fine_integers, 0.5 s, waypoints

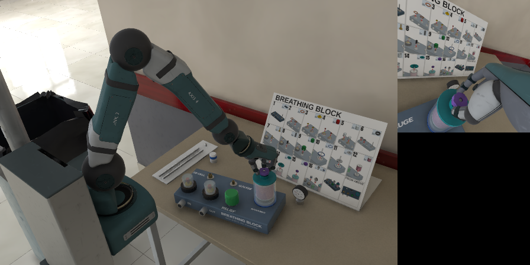R 473 -231 177, 13 12 -98, 70 -71 1, 13, tips 13 27 124, 22 65 125, 7 45 63. Base. Camera -354 -816 996, 58 61 -54, 66 -74 -12
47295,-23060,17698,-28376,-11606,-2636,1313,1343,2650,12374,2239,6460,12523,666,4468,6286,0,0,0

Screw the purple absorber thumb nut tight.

47282,-23128,17752,-28568,-10490,-3490,4,2386,5708,11176,2021,3624,11250,665,4488,6316,10,0,11
